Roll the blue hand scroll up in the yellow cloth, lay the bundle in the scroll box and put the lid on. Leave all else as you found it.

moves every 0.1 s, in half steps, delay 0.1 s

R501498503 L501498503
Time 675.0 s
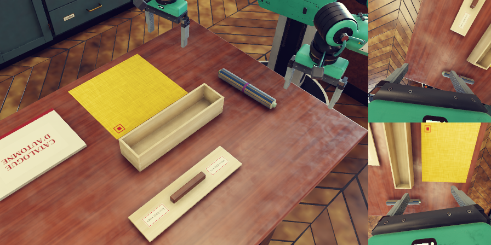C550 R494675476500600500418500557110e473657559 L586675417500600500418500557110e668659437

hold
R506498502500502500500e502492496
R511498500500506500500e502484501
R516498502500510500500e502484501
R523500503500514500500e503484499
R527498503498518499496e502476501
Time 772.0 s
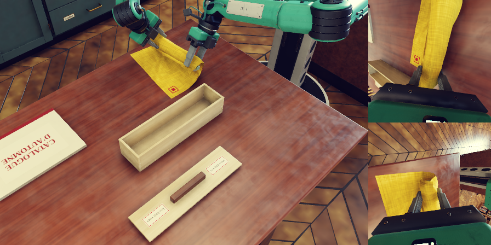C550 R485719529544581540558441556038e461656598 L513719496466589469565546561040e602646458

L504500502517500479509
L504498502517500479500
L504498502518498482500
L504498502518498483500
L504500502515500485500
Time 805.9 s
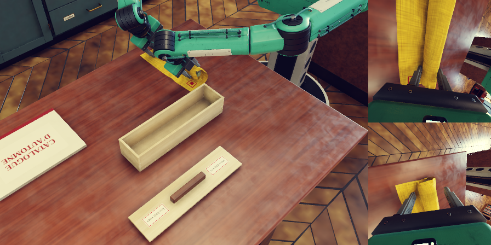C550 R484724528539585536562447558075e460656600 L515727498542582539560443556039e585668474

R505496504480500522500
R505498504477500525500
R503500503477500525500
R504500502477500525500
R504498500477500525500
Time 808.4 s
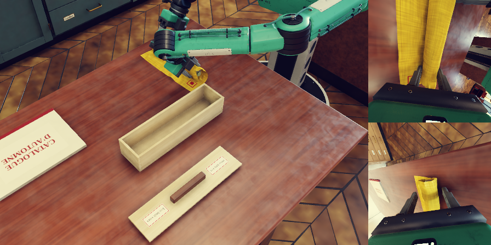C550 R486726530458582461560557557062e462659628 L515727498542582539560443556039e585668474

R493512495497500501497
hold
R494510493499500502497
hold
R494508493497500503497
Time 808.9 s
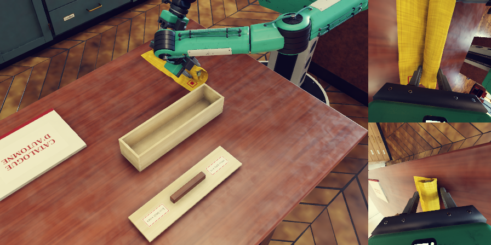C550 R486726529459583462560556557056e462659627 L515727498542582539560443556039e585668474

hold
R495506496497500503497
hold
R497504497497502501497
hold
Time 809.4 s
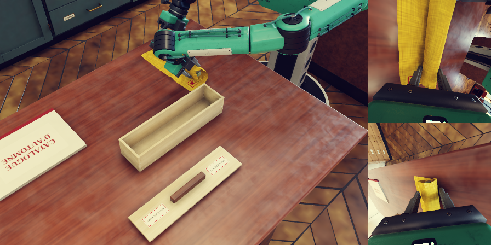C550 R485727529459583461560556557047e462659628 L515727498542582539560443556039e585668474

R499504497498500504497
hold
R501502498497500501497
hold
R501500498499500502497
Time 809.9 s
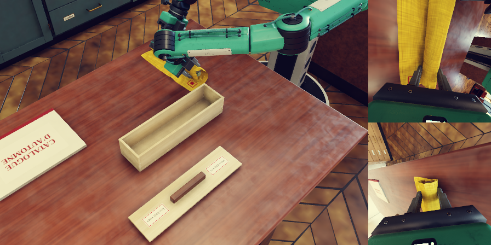C550 R485727529459582461560557556040e462659628 L515727498542582539560443556039e585668474

hold
R501500498500500500497
hold
R501500498499500502497
hold
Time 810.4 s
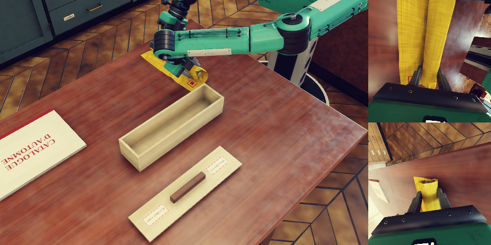C550 R485727529458582461560557556039e462659627 L515727498542582539560443556039e585668474

hold
L501496498500500500509
L499492497500500500521
L499490497
R501500498500498500497 L499494497499500502518
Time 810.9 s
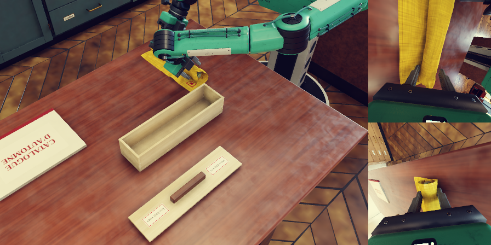C550 R485727529458582461560557556039e462659627 L515726498542582539560443556060e584667475

L497490497498500504500
R501500498500500500500 L497494492493500506500
L500492496488500513500
L504494502483500519500
L506496502479500524500
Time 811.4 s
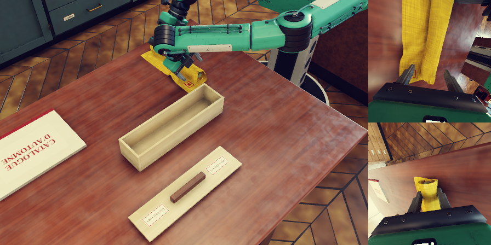C550 R485727529459582461560557557039e462659627 L514724497535587533564451560078e588663470

L504498502477500525500
L504498502477500525500
L503498503477500525500
L505498504479500526500e523466481
L504498502479500526500
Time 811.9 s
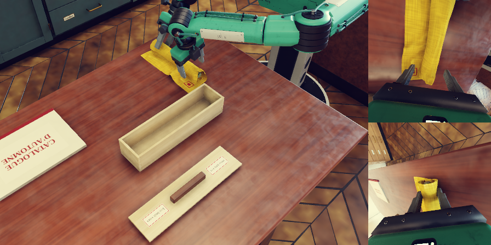C550 R485727529458582461560557557039e462660627 L514724498511599510572485568078e596655462

L504498502477500525500
L504498502477500525500
R502500501 L504498502477500525500
L504500502477500523500
L503500503477500523500
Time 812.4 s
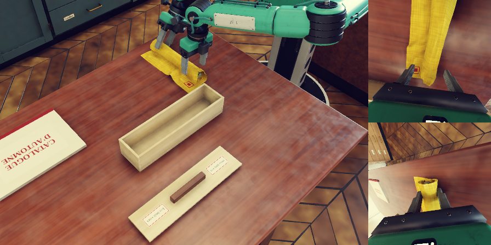C550 R485727529458582461560557557039e462660628 L515724498489599490572515568078e600647460

L504498502477500525500e503470503
L504498502477500525500e501470507
Re499496497 L506500502477500525500e496478509
L505500504479500524500e494486508
L503496503483500521500
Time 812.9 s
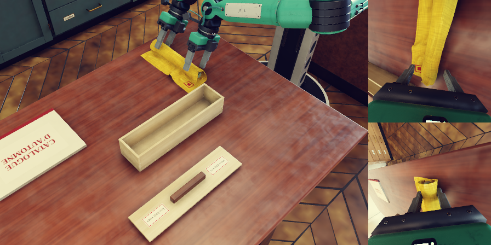C550 R485727529458582461560557557039e462659627 L515724498467589469565546561078e601639462

L504498502486500514500
L502500501490500509497
L501504498
L500508496499500502497
L498508495
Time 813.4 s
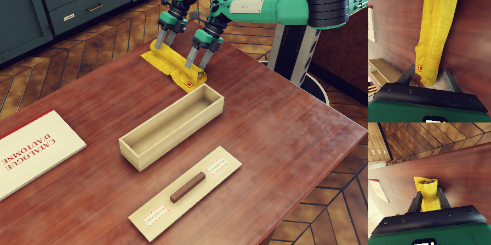C550 R485727529458582461560557557039e462659627 L515725498458582461559558556071e599639462

L499506497500500500497
L497508497
L495508496500500500497
L496510494
L496510494499500502497
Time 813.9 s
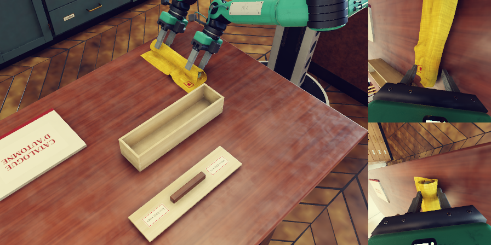C550 R485727529458582461559557556039e462659627 L515726498459582461560557556065e599640462

L496512494
L495510496498500504497
hold
L495508496498500504497
hold
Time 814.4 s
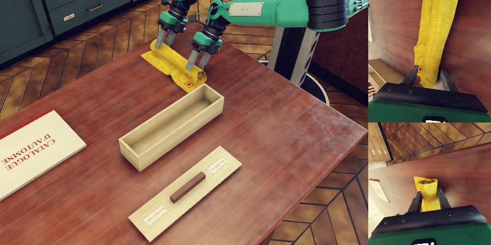C550 R485727529458582461559557556039e462659627 L515726498459583461560556557055e599641462

L497506497497500501497
hold
L497504497498500504497
hold
L499502497499500502497
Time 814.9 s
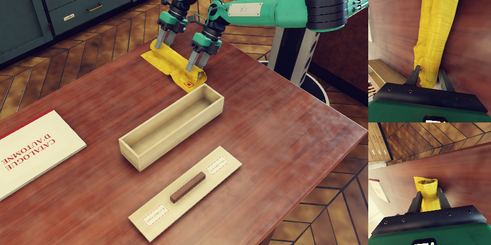C550 R485727529458582461560557556039e462659627 L514727498459582461560557556049e599641462

hold
L500500500499500502497
hold
L500500500499500502497
hold
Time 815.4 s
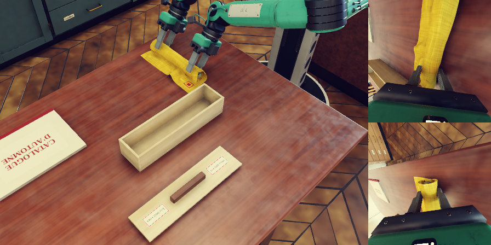C550 R485727529458582461560557556039e462659627 L514727497458582461560557556040e599641462

L502498501499500502497
hold
L502498501500500500497
hold
hold
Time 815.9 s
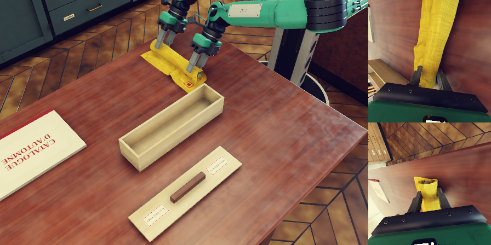C550 R485727529458582461560557556039e462659627 L514727497458582461560557556039e599641462

R502498501501500498500 L500496500
R502498501503500497500 L502496501503500497500
R502494501507500494500 L502494501508500492500
R504492500511500489500 L503492499510500491500
R503490499514498486500 L503488499513500488500
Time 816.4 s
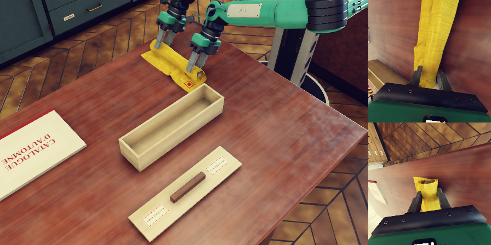C550 R485727529464587467563549560039e462658627 L514726497464587466563550559039e600641462

R502488501515498485500 L502488501515500485500
R504488502516500483500 L502490501516500483500e501502498
R502492501518500482500 L504492502517500481500e501506498
R502496501518500482500 L504496500518500482500e499514497
R502496501518500482500 L502498501518498482500
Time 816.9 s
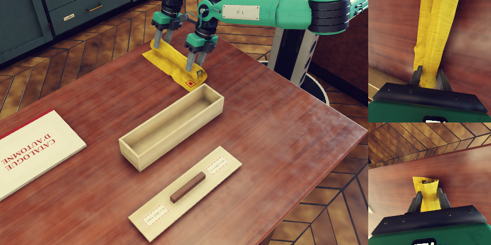C550 R485725529478595480569530565039e461655624 L514725497478595480570530565039e601642461

R502496501518500482500 L502498501517500481500
R504498502517500481500 L502498501517500481500
R504496502517500481500 L502498501518500482500
R504496502518500482500 L502498501518500482500
R503498499519500480500e498492469 L503498499518500482500
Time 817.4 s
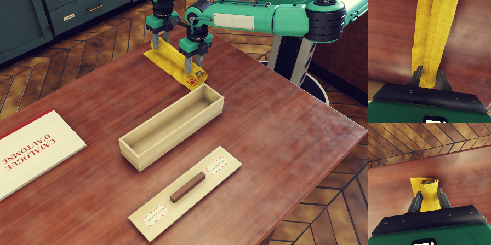C550 R485725529496600497573505568039e461654619 L514725497497600497573504568039e599649461

R503498499519500480500 L502498501517500481500
R503496499518500482500 L502498501516498483500
R502498501518500482500 L504498502518500483500
R504498502518500482500 L502498501518500482500
R504498502518500482500 L502498501517500481500e476522521
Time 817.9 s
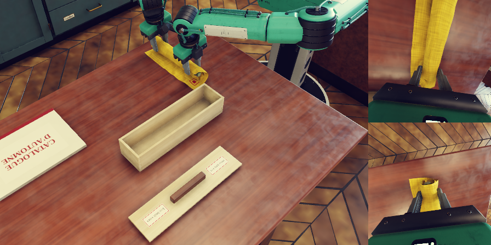C550 R485725529515598514571479567039e460653611 L514725497515598515571479567039e595656463

R502498501517500481500 L502498501517500481500e476522522
R502496501517500481500 L504498500517500481500e476526522
R503498499518500482500 L504500500517500481500e477526525
R502500501518498482500 L503502499517500481500
R502502501518498482500 L502504501516500483500
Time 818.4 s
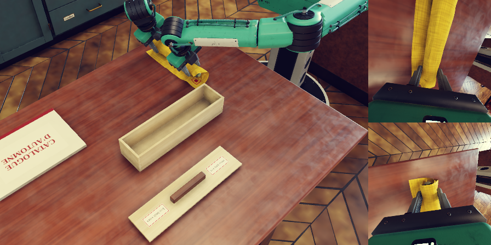C550 R485725529532590531565456561039e460655603 L514725497533589531565455561039e588662470

R502504501516500483500 L502504501515500485500
R504504502512500486500 L502504501512500486500
R504504502511500489500 L502502501511500489500
R502502501508500492500 L504502502507500494500
R503500499504500495500 L504502502504500495500
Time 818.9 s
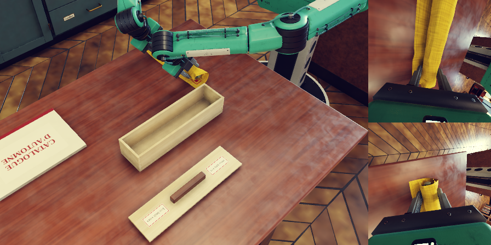C550 R485727529544580541559440555040e461658597 L514726497543580541559441555039e583668476

hold
R502498501
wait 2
R501494498500500500514
R499492497500500500520
R497490497
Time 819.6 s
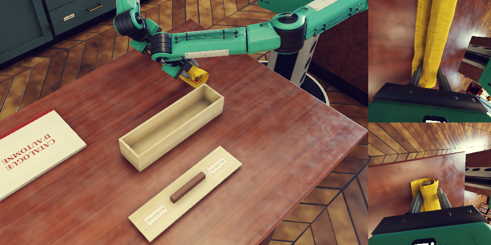C550 R485726528544580541558440555053e461658596 L514726497544580541558440554039e583669477

R496496498500500500516
R495490496498500504500e502488496
R495494496494500508500
R499492497488500514500
R504494502481500520500
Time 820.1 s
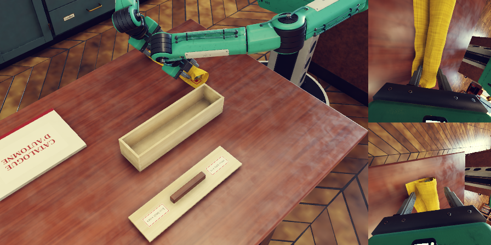C550 R483724527540583538561444557075e461655598 L514727497544580541558439554039e583669477

R506496502477500523500
R505498504477500525500
R503498503476500527500
R504498502476500527500
R506498502476500527500
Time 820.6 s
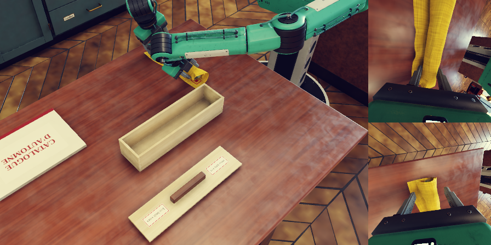C550 R484724528519596518570473566075e460653609 L514727497544580541558440554039e583669477

R506498502474500526500
R506498502474500526500e503496536
R504498502476500527500e502496531
R504498502476500527500e503502529
R505500504476500527500
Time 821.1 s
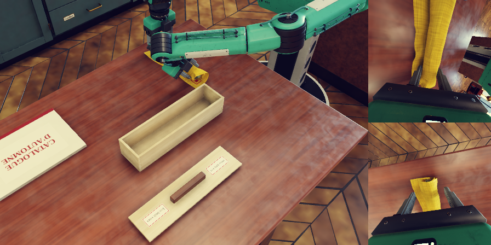C550 R485724528491599492572512568075e461652619 L514727497544580541558440554039e583669477

R505498504476500527500
R503498503477498525500
R504500502475498524500
R506500502474500526500
R506498502477500525500
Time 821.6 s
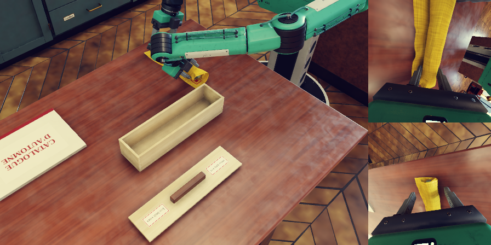C550 R485724529470591472566541563075e462656627 L514727497544580541558440554039e583669477

R504498502480500522500
R504498502485500515500
R504500502492500510497
R500504500496500505500
R497506497499500502497e499494493
